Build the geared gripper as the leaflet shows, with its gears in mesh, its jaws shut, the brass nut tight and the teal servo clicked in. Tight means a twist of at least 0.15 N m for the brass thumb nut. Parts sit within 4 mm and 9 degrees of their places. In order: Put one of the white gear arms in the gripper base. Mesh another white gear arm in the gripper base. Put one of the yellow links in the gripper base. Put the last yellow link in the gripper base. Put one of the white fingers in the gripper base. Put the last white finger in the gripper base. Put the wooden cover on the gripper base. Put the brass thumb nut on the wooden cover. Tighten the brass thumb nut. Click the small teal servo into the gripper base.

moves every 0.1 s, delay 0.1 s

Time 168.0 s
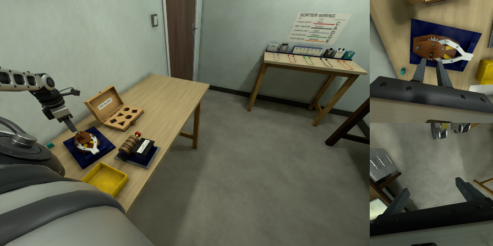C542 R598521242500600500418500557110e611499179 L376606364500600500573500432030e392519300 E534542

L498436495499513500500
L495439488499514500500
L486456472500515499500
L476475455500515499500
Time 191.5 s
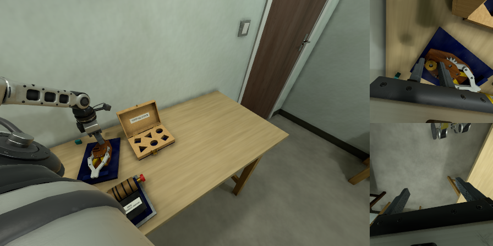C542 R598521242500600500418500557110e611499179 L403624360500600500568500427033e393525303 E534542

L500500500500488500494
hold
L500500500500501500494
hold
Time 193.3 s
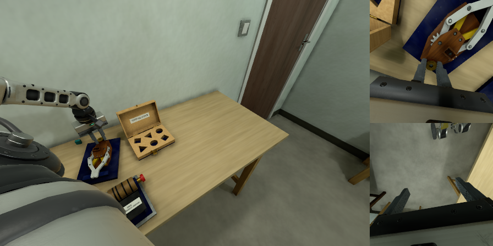C542 R598521242500600500418500557110e611499179 L403624360500600500423500436024e393525303 E534542

L500500501500557500500
L500500501500556500500
L500500501500556500500
L500500501500556500500
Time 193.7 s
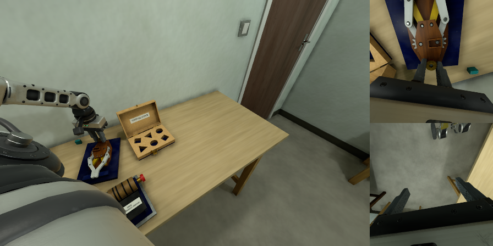C542 R598521242500600500418500557110e611499179 L403624359500600499401500517024e393525303 E534542

L500500501500556500500
L501500501500556500500
L501500501501557500500
L501500501500557500500e498503498
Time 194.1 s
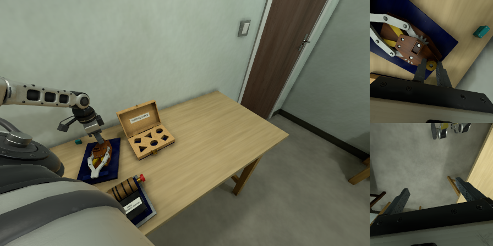C542 R598521242500600500418500557110e611499179 L402624359499600500447500585024e393525303 E534542

L501500500500556500500
L501500500500556500500
L500500500500556500500
L500500500500556500500
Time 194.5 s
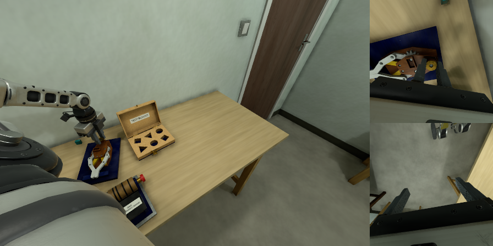C542 R598521242500600500418500557110e611499179 L402624360499600500529500596024e393526303 E534542

L500500500500556500500
L500500499500557500500
L500500499500553500515
L500500499500533500510
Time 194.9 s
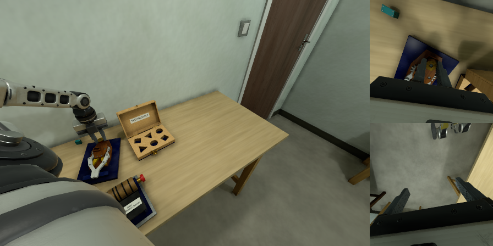C542 R598521242500600500418500557110e611499179 L402624360500600501591500541024e393526303 E534542

hold
hold
hold
hold
L500500501500476500500
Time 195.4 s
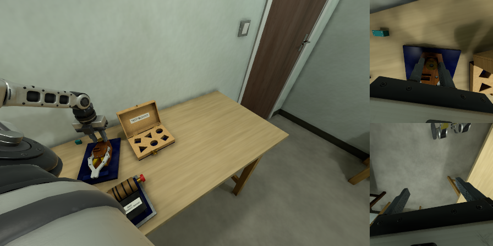C542 R598521242500600500418500557110e611499179 L402624360500600501599500513034e393526303 E534542

L500500501500453500500
L500500500500445500500
L500500501500444500500
L500500501500444500500
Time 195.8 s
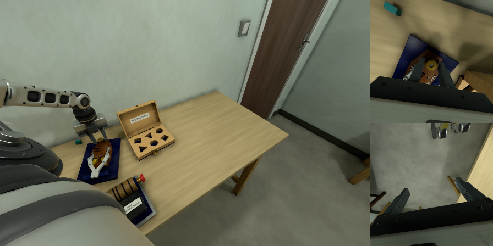C542 R598521242500600500418500557110e611499179 L402624360500600500577500563034e393526303 E534542

L501500500500444500500
L501500500500444500500
L500500500500444500500
L500500500500444500500
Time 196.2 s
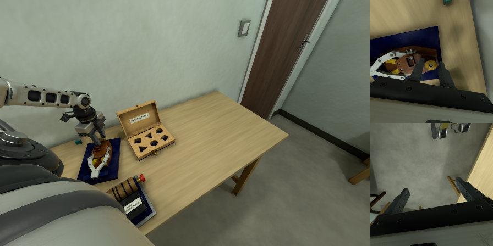C542 R598521242500600500418500557110e611499179 L403624360499600500503500600034e393526303 E534542

L500500500500444500500
L500500500500443500500
L500500500500443500500
L500500500500444500500
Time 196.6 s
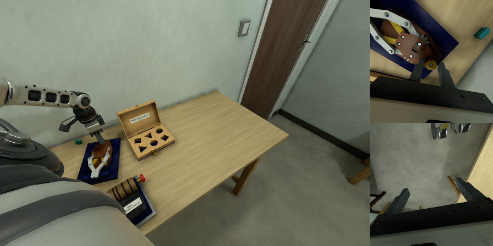C542 R598521242500600500418500557110e611499179 L403624360499600500427500568034e393526303 E534542

L500500500500444500500
L500500500500444500500e499502498
L500500500501444500500
L500500499500444500500
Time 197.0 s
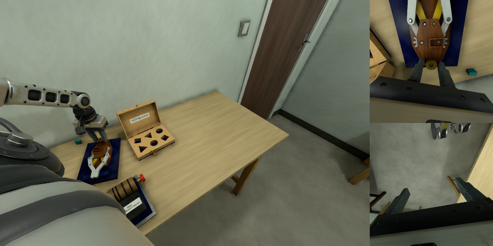C542 R598521242500600500418500557110e611499179 L403624360500600499401500490034e393526303 E534542

L500499500500444500500
L500500500500444500500
L500500500500444500500
L499500500500444500500
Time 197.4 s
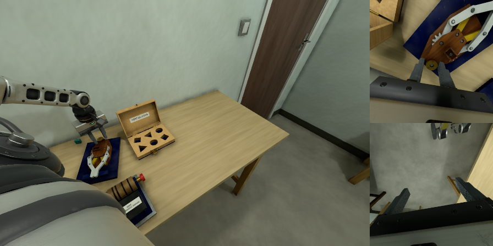C542 R598520242500600500418500557110e611499179 L403623360500600499442500419034e393525303 E534542

L500500500500444500500
L500500500500443500500
L500500500500443500500
L500500500500444500500
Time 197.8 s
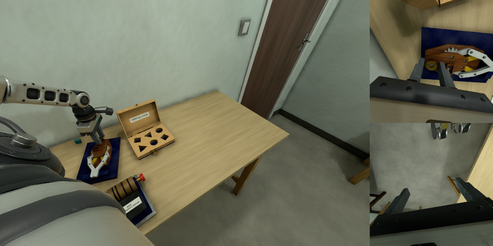C542 R598520242500600500418500557110e611499179 L403623360500600499523499403034e393525303 E534542

L500500500500448500494
L500500500500468500500
L500500500500489500500
L500500500500498500494
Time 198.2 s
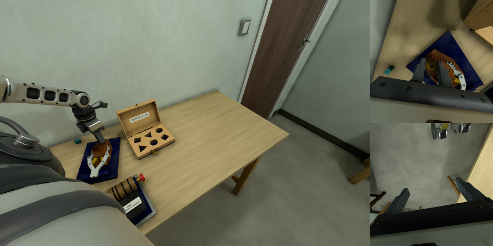C542 R598520242500600500418500557110e611499179 L402623360501600500580499441028e393524304 E534542

hold
L500500500500500501494
hold
L500500500500501500494
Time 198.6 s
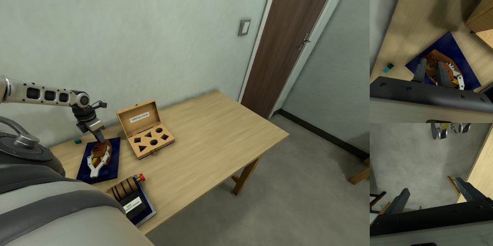C542 R598520242500600500418500557110e611499179 L402623360500600500582500442024e393524304 E534542

hold
hold
L500500500500523500500
L500500500500547500500
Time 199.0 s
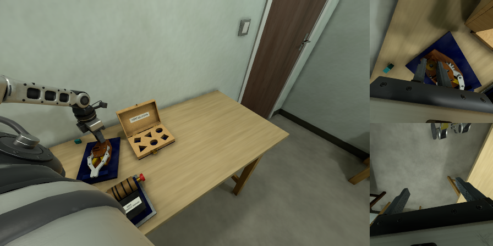C542 R598520242500600500418500557110e611499179 L402623360500600500581500442024e393524304 E534542

L500500500500556500500
L499500500500556500500
L499500500500556500500
L499500500500556500500
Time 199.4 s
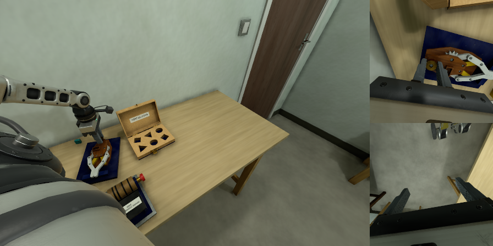C542 R598520242500600500418500557110e611499179 L403623360500600500518500402024e393524304 E534542

L499500500500556500500
L500500501500556500500
L500500501500556500500
L500500501500556500500
